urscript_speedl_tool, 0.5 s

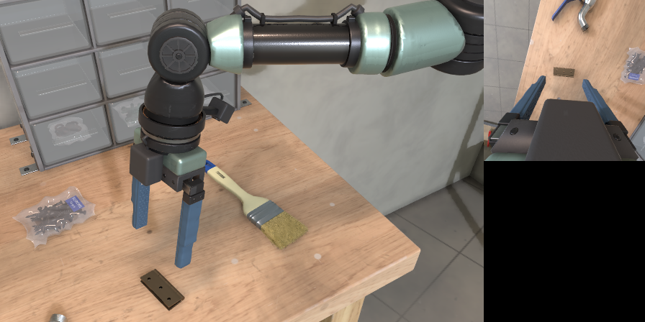R -96 447 390, -15 98 -15, -70 0 71, 76. Camera 1427, 1 64 77, 100 -1 0

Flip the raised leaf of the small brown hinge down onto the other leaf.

speedl(in_tool([-0.010, 0.001, -0.035, 0.00, 0.00, 0.00]), a=5)
rq_move(1)
